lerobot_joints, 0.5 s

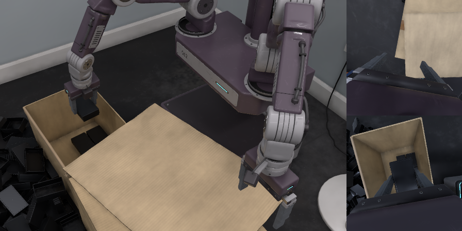R joints 3 62 87 -29 32 106, 487 -281 299, 1 -26 -97, -100 -8 1, 69. L joints 45 28 99 0 53 -45, 331 461 495, 0 0 -100, 0 -100 0, 110. Torso joints 180. Camera 764 760 1257, -39 -60 -70, -84 54 0
{"right_j1.pos": 3.5, "right_j2.pos": 62.0, "right_j3.pos": 87.3, "right_j4.pos": -28.7, "right_j5.pos": 32.5, "right_j6.pos": 106.4, "right_grip.pos": 63, "left_j1.pos": 45.4, "left_j2.pos": 28.1, "left_j3.pos": 99.2, "left_j4.pos": 0.1, "left_j5.pos": 52.7, "left_j6.pos": -45.5, "left_grip.pos": 100, "t1.pos": 180.0}

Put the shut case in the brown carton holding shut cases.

{"right_j1.pos": 3.7, "right_j2.pos": 85.7, "right_j3.pos": 68.6, "right_j4.pos": -33.6, "right_j5.pos": 28.0, "right_j6.pos": 112.5, "right_grip.pos": 54, "left_j1.pos": 45.4, "left_j2.pos": 28.1, "left_j3.pos": 99.2, "left_j4.pos": 0.0, "left_j5.pos": 52.7, "left_j6.pos": -45.4, "left_grip.pos": 100, "t1.pos": 180.0}
